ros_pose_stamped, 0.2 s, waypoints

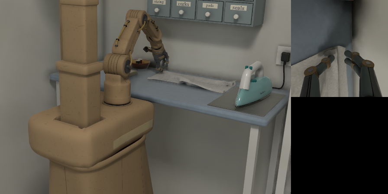R 557 79 35, 62 10 -78, 78 -5 62, 20, tips 0 -18 122, 10 17 123, -10 17 123. Camera -1126 -861 472, 81 50 -30, 53 -85 3
pose: {position: {x: 0.5569, y: 0.0791, z: 0.0345}, orientation: {x: 0.671, y: 0.662, z: 0.273, w: 0.192}}
gripper: {position: 0.0202}
thumb: {thumb_x: 0.0000, thumb_y: -0.0177, thumb_z: 0.1224}
index: {index_x: 0.0097, index_y: 0.0169, index_z: 0.1235}
middle: {middle_x: -0.0097, middle_y: 0.0169, middle_z: 0.1231}

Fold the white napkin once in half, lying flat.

pose: {position: {x: 0.5529, y: 0.0811, z: 0.0515}, orientation: {x: 0.720, y: 0.607, z: 0.288, w: 0.174}}
gripper: {position: 0.0204}
thumb: {thumb_x: 0.0000, thumb_y: -0.0171, thumb_z: 0.1216}
index: {index_x: 0.0097, index_y: 0.0167, index_z: 0.1231}
middle: {middle_x: -0.0097, middle_y: 0.0170, middle_z: 0.1230}
